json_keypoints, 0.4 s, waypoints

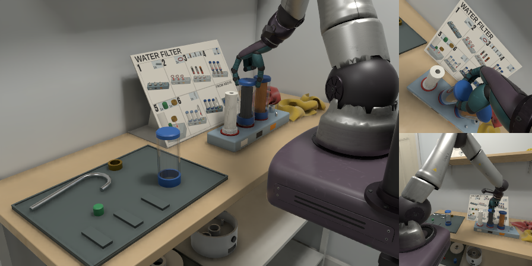R 484 -298 182, -1 0 -100, 99 17 -1, 49, tips 14 14 125, 24 78 126, 6 78 125, -9 40 60, -21 40 54. Base. Camera -124 648 484, 60 -70 -39, -76 -65 0
{"arm": {"points": [485.0, -298.0, 302.3, 450.0, -303.8, 182.6, 518.1, -292.4, 182.1], "thumb": [14.2, 13.5, 124.7], "index": [24.3, 77.8, 125.6], "middle": [5.9, 77.5, 125.3], "ring": [-9.4, 40.3, 59.6], "little": [-20.8, 39.7, 53.7]}, "base": [0.0, 0.0, 0.000]}

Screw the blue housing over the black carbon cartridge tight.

{"arm": {"points": [484.3, -296.4, 302.5, 462.2, -280.5, 182.5, 505.4, -312.9, 182.4], "thumb": [18.5, 51.2, 114.4], "index": [22.2, 59.3, 122.4], "middle": [6.1, 59.9, 120.3], "ring": [-10.2, 41.6, 56.5], "little": [-20.9, 40.3, 51.7]}}
